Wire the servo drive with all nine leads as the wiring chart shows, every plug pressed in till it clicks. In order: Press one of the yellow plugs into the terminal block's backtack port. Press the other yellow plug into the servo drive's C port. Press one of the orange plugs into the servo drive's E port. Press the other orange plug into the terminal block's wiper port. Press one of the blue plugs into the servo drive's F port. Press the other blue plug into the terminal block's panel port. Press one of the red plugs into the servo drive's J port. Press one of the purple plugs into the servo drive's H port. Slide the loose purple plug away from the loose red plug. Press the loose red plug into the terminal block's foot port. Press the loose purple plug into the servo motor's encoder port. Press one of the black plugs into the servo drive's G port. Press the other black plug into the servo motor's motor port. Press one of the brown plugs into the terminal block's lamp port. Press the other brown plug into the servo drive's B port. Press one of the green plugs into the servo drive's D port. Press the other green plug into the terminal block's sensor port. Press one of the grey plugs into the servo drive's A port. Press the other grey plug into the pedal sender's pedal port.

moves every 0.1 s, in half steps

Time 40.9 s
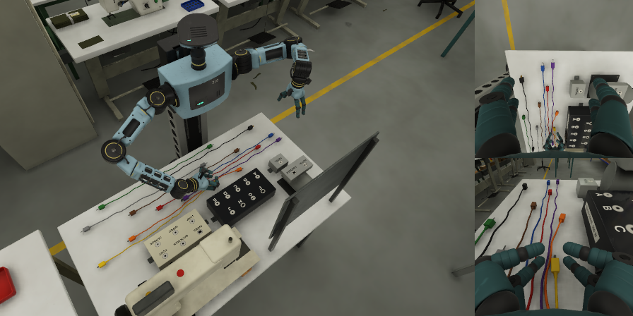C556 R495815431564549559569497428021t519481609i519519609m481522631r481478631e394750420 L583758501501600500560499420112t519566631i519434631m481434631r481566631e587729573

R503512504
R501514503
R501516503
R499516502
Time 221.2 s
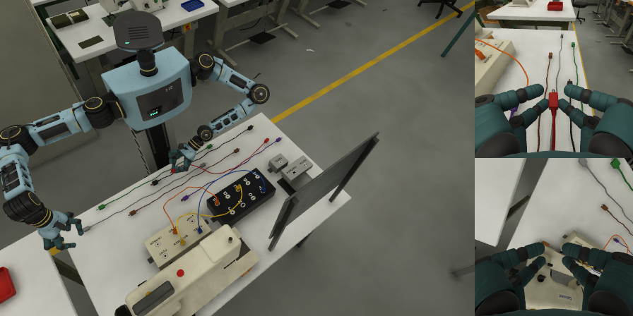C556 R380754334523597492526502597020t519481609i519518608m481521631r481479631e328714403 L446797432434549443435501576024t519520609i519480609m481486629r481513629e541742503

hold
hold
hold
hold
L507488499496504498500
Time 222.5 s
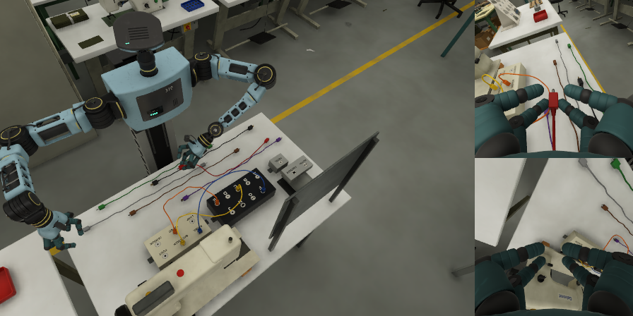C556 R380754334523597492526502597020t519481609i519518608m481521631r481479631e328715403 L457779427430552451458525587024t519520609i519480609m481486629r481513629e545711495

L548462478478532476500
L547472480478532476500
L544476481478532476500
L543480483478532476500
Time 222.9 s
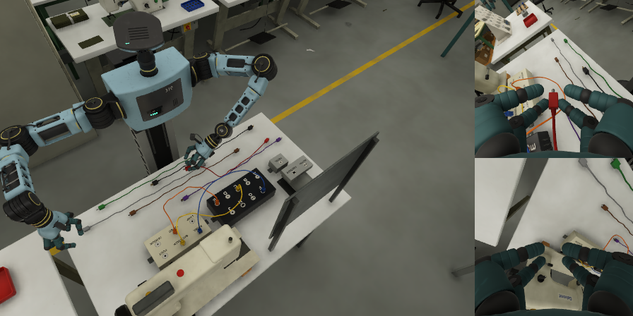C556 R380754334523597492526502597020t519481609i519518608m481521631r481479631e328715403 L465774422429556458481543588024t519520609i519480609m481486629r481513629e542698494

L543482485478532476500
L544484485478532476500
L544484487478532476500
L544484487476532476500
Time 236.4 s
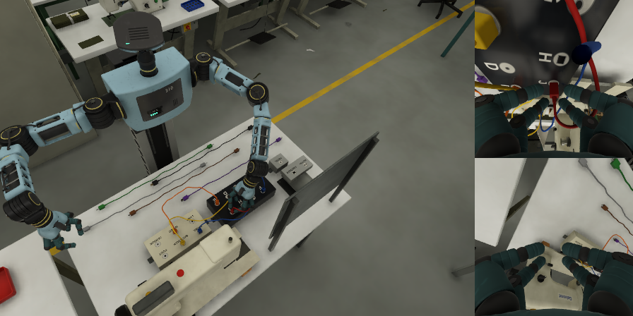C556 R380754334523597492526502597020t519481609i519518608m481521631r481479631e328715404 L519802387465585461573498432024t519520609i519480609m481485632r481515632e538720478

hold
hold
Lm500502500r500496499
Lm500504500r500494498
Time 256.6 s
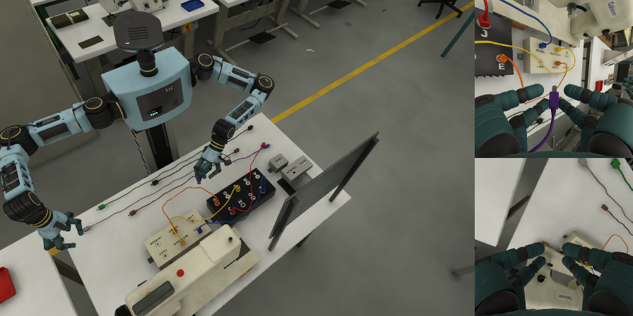C556 R380754334523597492526502597020t519481609i519518608m481521631r481479631e328714403 L483766402462568437444429457024t519520609i519480609m481487630r481513629e544732501

L513498501506492505500
L522498499513484510500
L530498497516480512500
L537498495521474516500
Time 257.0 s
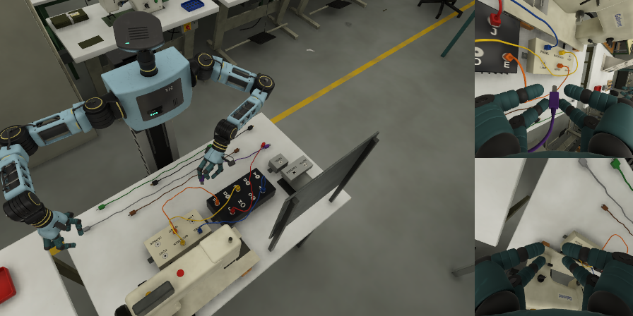C556 R380754334523597492526502597020t519481609i519518608m481521631r481479631e328714403 L487766401464571439452430447024t519520609i519480609m481487630r481513629e544732501

L542498495523472517500e503486495
L544498496525468518500
L546500495525468518500
L547500493526468519500
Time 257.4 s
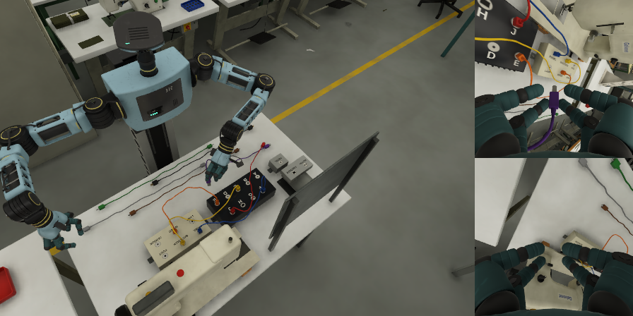C556 R380754334523597492526502597020t519481609i519518608m481521631r481479631e328715403 L494766400467575443470435431024t519520609i519480609m481487630r481513629e545730501

L547502493526468519500
L547504493526468521500
L547506493524468520500
L549506494525468518500
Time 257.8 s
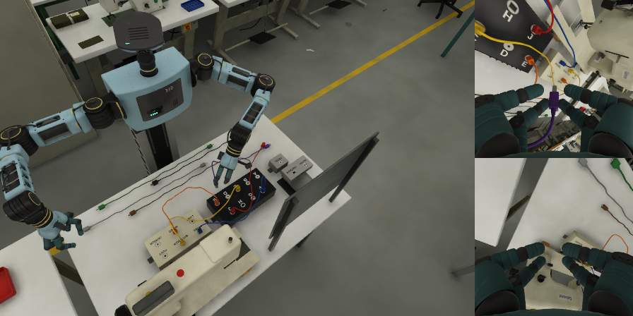C556 R380754334523597492526502597020t519481609i519518608m481521631r481479631e328715403 L501767399467579448489442419024t519520609i519480609m481487630r481513629e545729499

L549506494525468518500
L549506494526468519500
L551506495526468519500
L554510494524468520500
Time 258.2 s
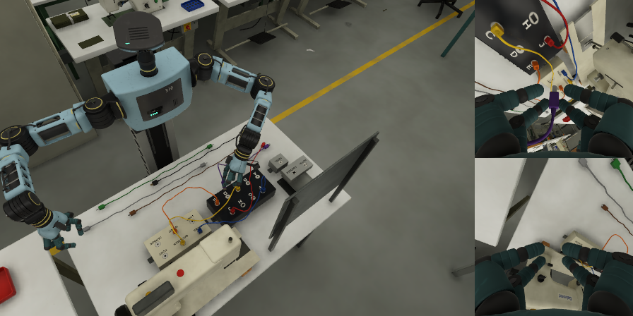C556 R380754334523597492526502597020t519481609i519518608m481521631r481479631e328715403 L511769397467583455513457411024t519520609i519480609m481487630r481514629e544729497

L556514493524468520500
L562522491524468520500
L567528489525468518500
L566536491525468518500
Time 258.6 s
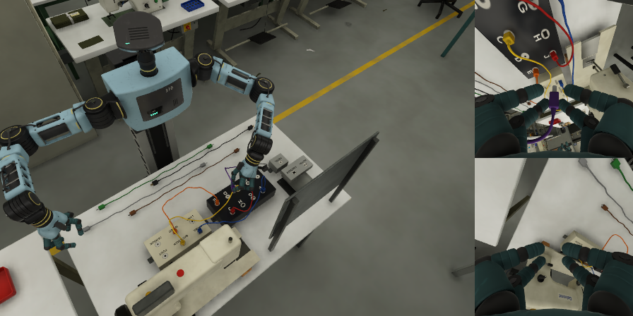C556 R380754334523597492526502597020t519481609i519518608m481521631r481479631e328715403 L520772396465585460531471410024t519520609i519480609m481487630r481514629e543729494

L562544494525468518500
L552550498525468518500
L543556502525468518500
L532568506521472516500
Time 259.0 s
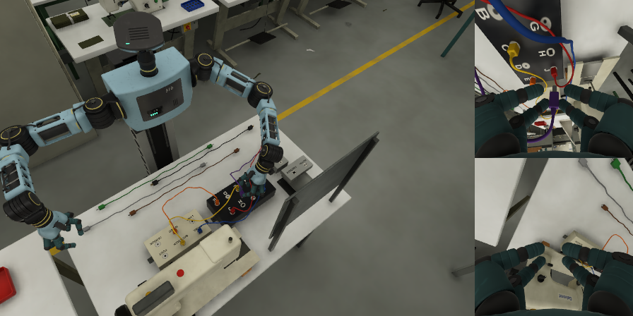C556 R380754334523597492526502597020t519481609i519518608m481521631r481479631e328715404 L530781395462586467551491415024t519520609i519480609m481487630r481514629e541731489

L524580509518476513500
L515586509512484508500
L509584509508488506500
L504570506
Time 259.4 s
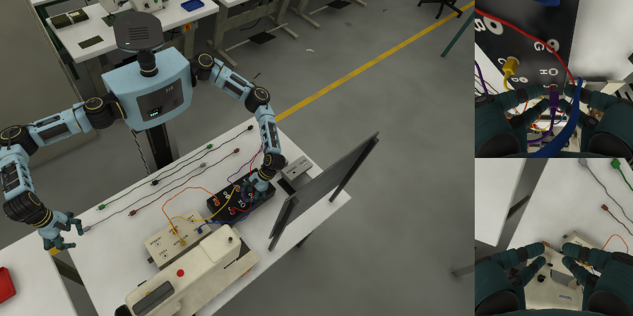C556 R380754334523597492526502597020t519481609i519518608m481521631r481479631e328715404 L532795396460586470559500420024t519520609i519480609m481487630r481513629e539736486

L500554504
L501532503
hold
hold
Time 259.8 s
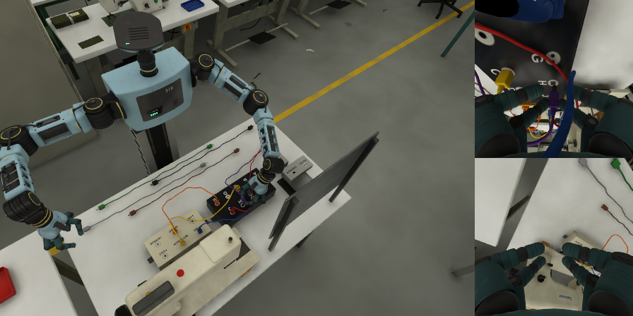C556 R380754334523597492526502597020t519481609i519518608m481521631r481479631e328715404 L532801396460586470560500420024t519520609i519480609m481487630r481513629e537739485

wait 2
L498504504499500502500
L499508506498500504500
L499512506497500505500
L499512506497500505500
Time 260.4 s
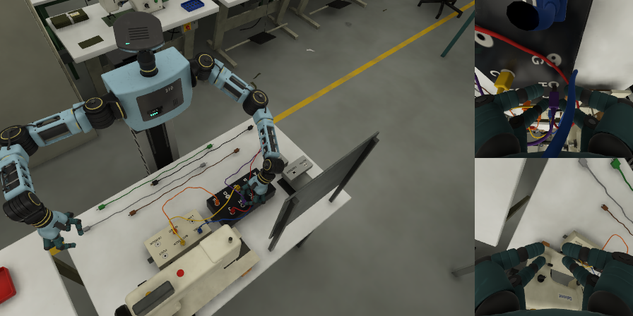C556 R380754334523597492526502597020t519481609i519518608m481521631r481479631e328715404 L532802396458586470560501420024t519520609i519480609m481487630r481513629e537740486

L497510505
hold
hold
hold
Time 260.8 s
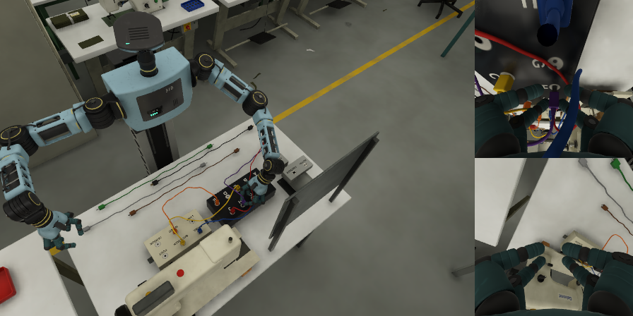C556 R380754334523597492526502597020t519481609i519518608m481521631r481479631e328715404 L532804396457585469560501420024t519520609i519480609m481487630r481513629e537740486

L501500503
hold
hold
hold
L499498502498500504500
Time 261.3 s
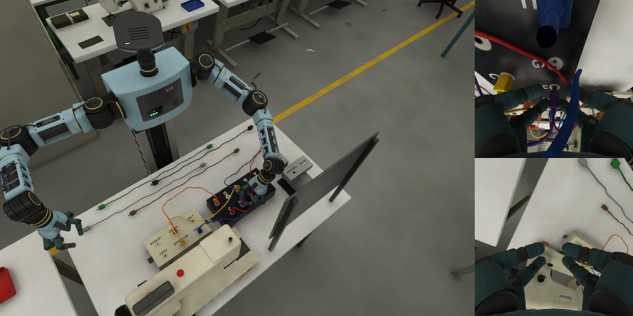C556 R380754334523597492526502597020t519481609i519518608m481521631r481479631e328715403 L532804396457585469560501420024t519520609i519480609m481487630r481513629e537740486

L499498502498500508500
L499496502497500512500
L501496503495500511500
hold
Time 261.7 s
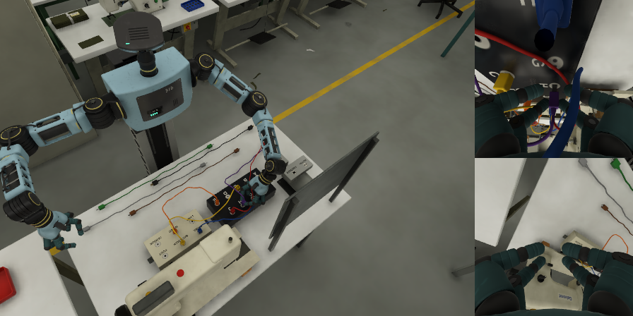C556 R380754334523597492526502597020t519481609i519518608m481521631r481479631e328715403 L532803396453582468560503420024t519520609i519480609m481487630r481513629e536741485

hold
L500500504499500502500
hold
hold
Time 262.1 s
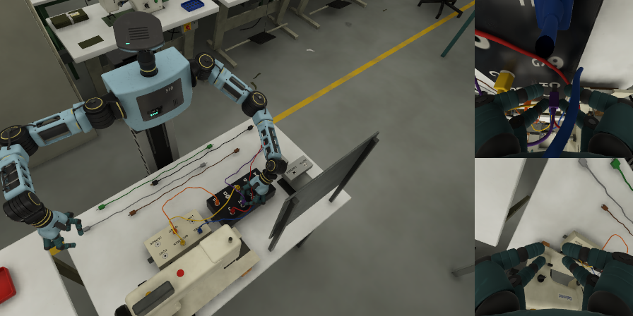C556 R380754334523597492526502597020t519481609i519518608m481521631r481479631e328715404 L532803396452581467560503420024t519520609i519480609m481487630r481513629e536742485

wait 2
L501502503
L501506503
L501512503
L500516504
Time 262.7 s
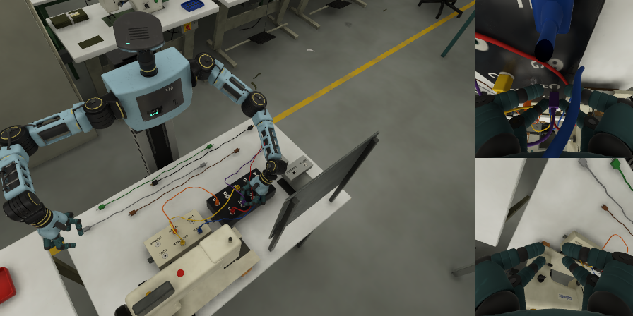C556 R380754334523597492526502597020t519481609i519518608m481521631r481479631e328715404 L532804396452581467560503420024t519520609i519480609m481487630r481513629e536742485

L500516504
L500518504
L499516502
hold
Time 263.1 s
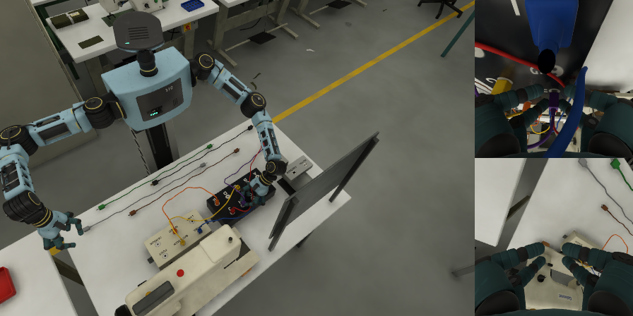C556 R380754334523597492526502597020t519481609i519518608m481521631r481479631e328715403 L532806396451581467560503420024t519520609i519480609m481487630r481513629e535743485

hold
L499510502
L499512502
L498514504
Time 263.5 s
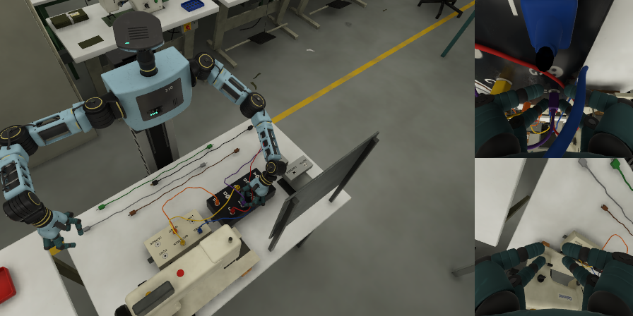C556 R380754334523597492526502597020t519481609i519518608m481521631r481479631e328715403 L532806396451581467560503420024t519520609i519480609m481487630r481513629e535743484

hold
hold
L498512504
hold
L498514504
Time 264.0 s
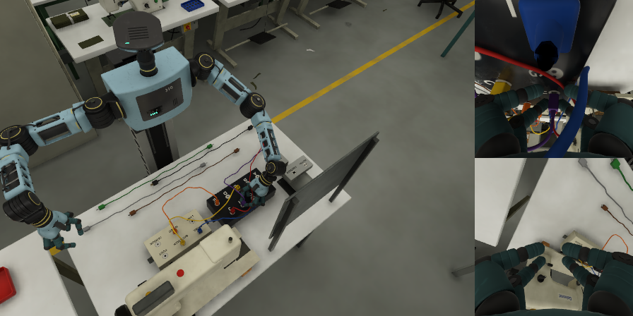C556 R380754334523597492526502597020t519481609i519518608m481521631r481479631e328715403 L532807396451581466560503420024t519520609i519480609m481487630r481513629e535743484

hold
hold
L500512504
L500512504
L498514504
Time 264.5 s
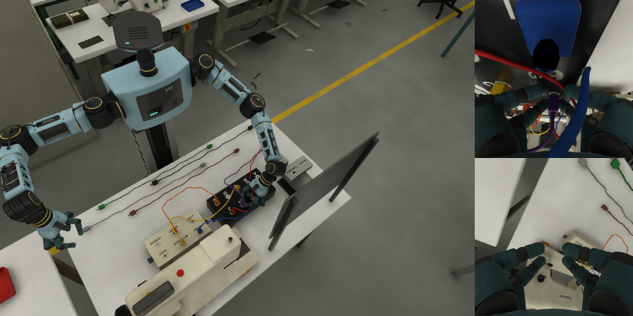C556 R379754334523597492526502597020t519481609i519518608m481521631r481479631e328715403 L532808396451581466560503420024t519520609i519480609m481486630r481513629e534743484

hold
hold
Lm500497499r500503499
Lm500492499r500508499
L500512504r500507498
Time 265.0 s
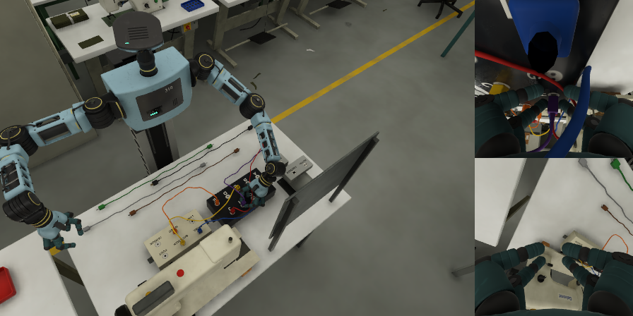C556 R379754334523597492526502597020t519481609i519518608m481521631r481479631e328715403 L532808396452581467560503420023t519519608i519480609m481482629r481517628e534744484

Lm500491499r500508499
Lm500496500r500505500
Lm500500501r500502501
hold
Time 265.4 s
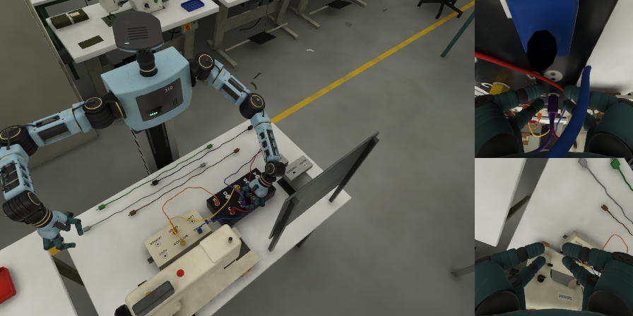C556 R379754334524597492526502597020t519481609i519518608m481521631r481479631e328715403 L532808396452581467560503420023t519519608i519480609m481477629r481522627e534743484

hold
hold
L500494504501500498500
L497490505503498495500
L497480505503498493500m500501500
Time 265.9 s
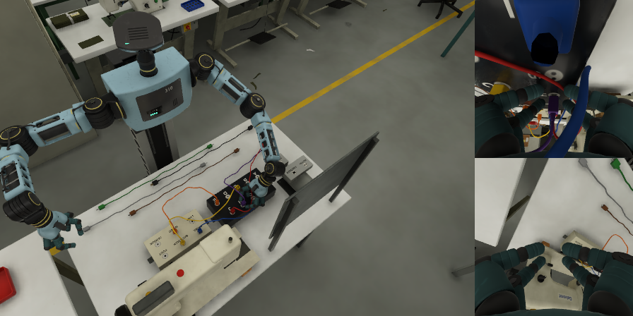C556 R380754334523597492526502597020t519481609i519518608m481521631r481479631e328715403 L532808396454582468560502420024t519520609i519480609m481479630r481522628e535743484

L496472503502498492500
L496466503502498492500m500500501r500499502
L498470504502498492500r500499503
L499478502501500494500m500500501
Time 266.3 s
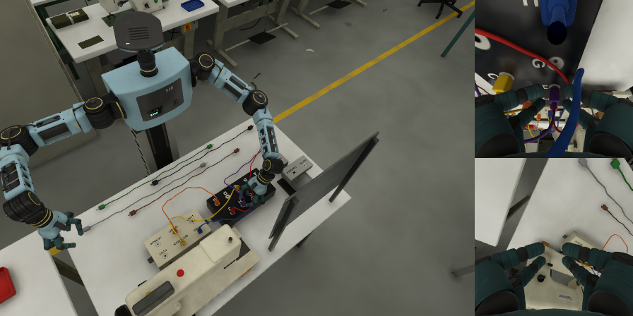C556 R380754334523597492526502597020t519481609i519518608m481521631r481479631e328715404 L531803396458585468561500421024t519520609i519480609m481479630r481521629e537740487

L501500503500500500500
hold
hold
hold
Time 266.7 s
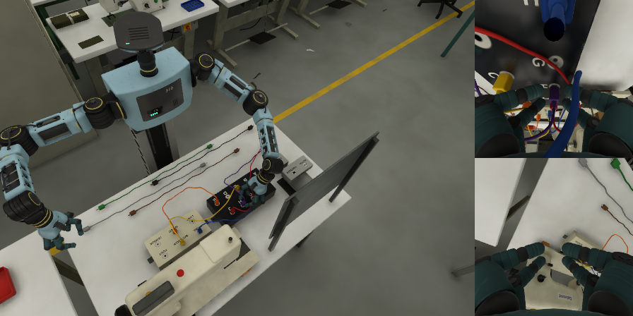C556 R380754334523597492526502597020t519481609i519518608m481521631r481479631e328715403 L532803396458585468561500421024t519520609i519480609m481479631r481521631e537740486

hold
L499496502
L499492502499500497500
L500490500
L500488500499500497500
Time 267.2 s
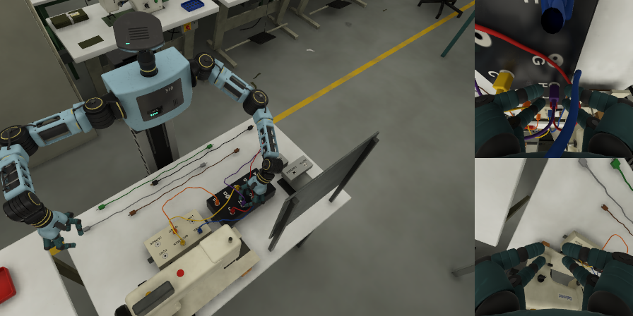C556 R380754334523597492526502597020t519481609i519518608m481521631r481479631e328715404 L531803396459585468561500421024t519520609i519480609m481479631r481521631e537740487

L500488500499500497500
L500488500
hold
hold
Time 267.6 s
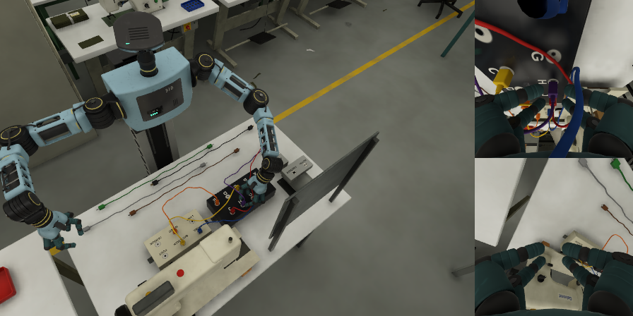C556 R380754334523597492526502597020t519481609i519518608m481521631r481479631e328715404 L532801395460586468561499421024t519520609i519480609m481479631r481521631e538739487

L501498503498500499500
hold
hold
hold
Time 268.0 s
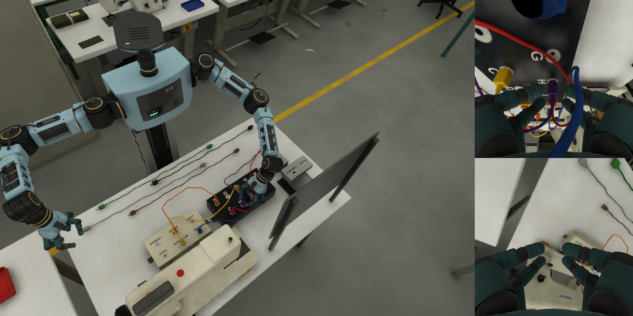C556 R380754334523597492526502597020t519481609i519518608m481521631r481479631e328715403 L532801395460586467561498421024t519520609i519480609m481479631r481521631e538739487

L498500504
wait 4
L502500505
L503500508
hold
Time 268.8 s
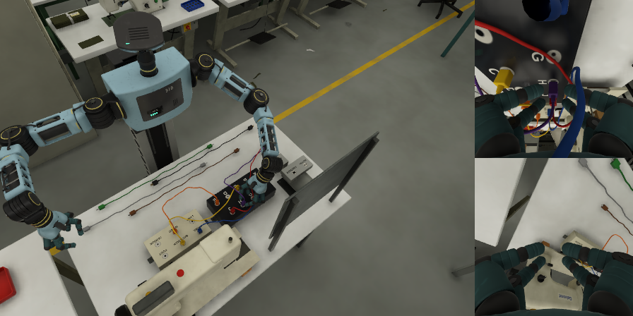C556 R380754334523597492526502597020t519481609i519518608m481521631r481479631e328715404 L532801396460586467561498421024t519520609i519480609m481479631r481521631e538739488

hold
L500500504
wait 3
Lm500508500r500491500
Lm500507501r500493501
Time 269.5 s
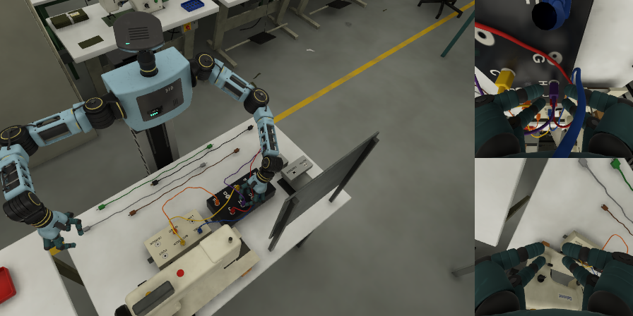C556 R380754334523597492526502597020t519481609i519518608m481521631r481479631e328715404 L532801396460586467561498421024t519520609i519480609m481480631r481519631e538739488

Lm500508501r500492501
Lm500508500r500492500
hold
hold
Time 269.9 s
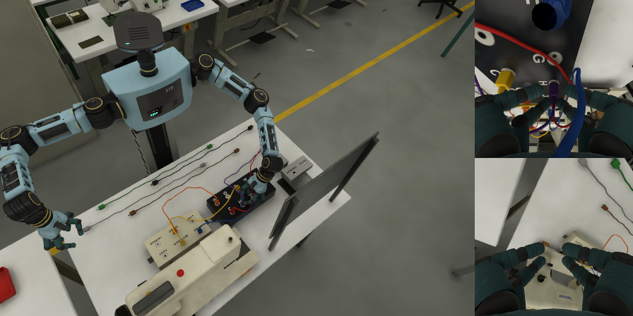C556 R380754334523597492526502597020t519481609i519518608m481521631r481479631e328715404 L532801396460586467561498421024t519520609i519480609m481490631r481510631e538739488

Lm500503500r500497499
Lm500504499r500495499
Lm500506499r500494498
Lm500507498r500492497
Lm500508497r500491496
Lm500508496r500490496
Lm500509495r500489495
hold
L499502502
L499508502
L497512501
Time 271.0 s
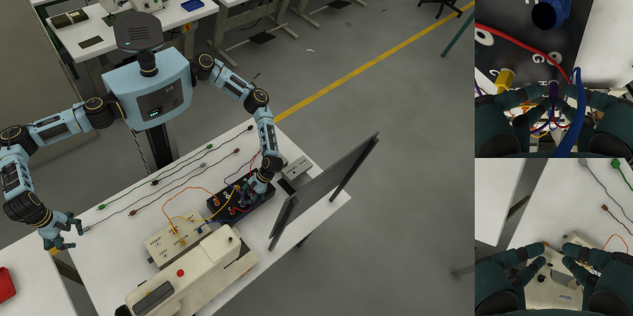C556 R380754334523597492526502597020t519481609i519518608m481521631r481479631e328715404 L532801396460586467561498421024t519520609i519480609m481491631r481508631e538739488

L499516502
L499516502m500502500r500499500
Lm500503501r500500501
Lm500505500
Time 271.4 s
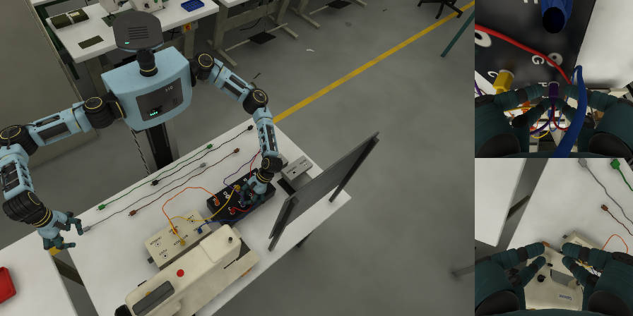C556 R379754334524597492526502597020t519481609i519518608m481521631r481479631e328715403 L531802396460585467561498421024t519520609i519480609m481490632r481509631e537740487

L501512503m500507500
L500512504m500508499r500497500
Lm500508498r500495499
L501514503
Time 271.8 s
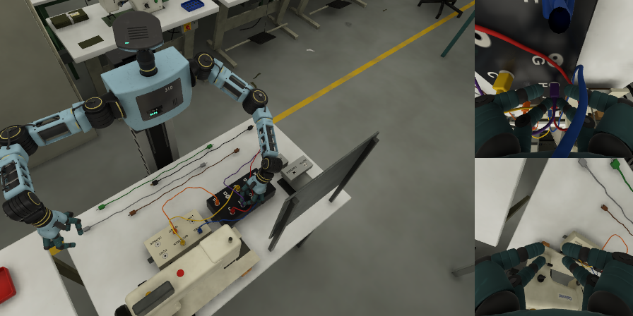C556 R379754334524597492526502597020t519481609i519518608m481521631r481479631e328715403 L531803396460585466561498421024t519520609i519480609m481492632r481511632e537740487

hold
Lm500499498r500496498
L503516504m500497498r500494497
Lm500496498r500493496
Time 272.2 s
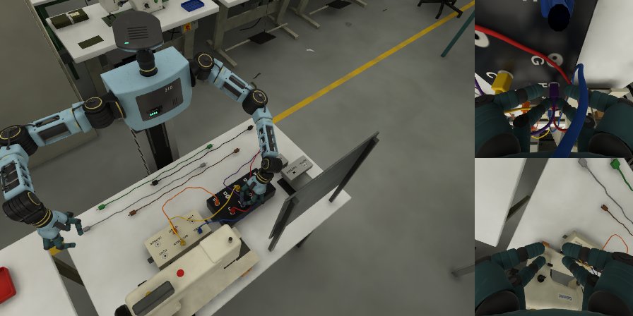C556 R379754334523597492526502597020t519481609i519518608m481521631r481479631e328715403 L531803396460585466561497421024t519520609i519480609m481490631r481509631e537740487

Lm500499498r500492495
Lm500502499r500492496
Lm500506501r500492498
hold
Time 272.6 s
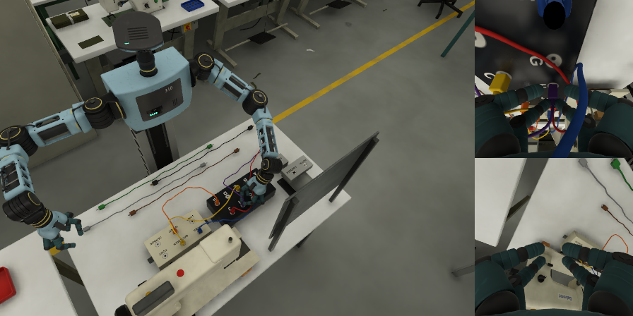C556 R379754334523597492526502597020t519481609i519518608m481521631r481479631e328715403 L531803395460585466561497421024t519520609i519480609m481489630r481508630e537741487

hold
hold
hold
L503504504m500503499r500499500
L502506505m500504499r500498500
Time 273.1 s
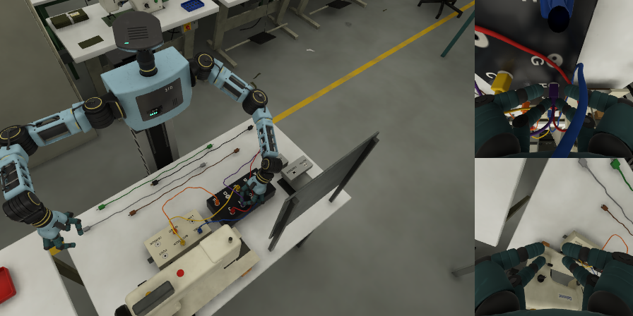C556 R379754334524597492526502597020t519481609i519518608m481521631r481479631e328715403 L531803396460585466561498421024t519520609i519480609m481490631r481509631e537740487

Lm500505499r500497500
L502504505m500507499r500496500
L502502505m500508498r500495499
L502500505m500509497r500493498
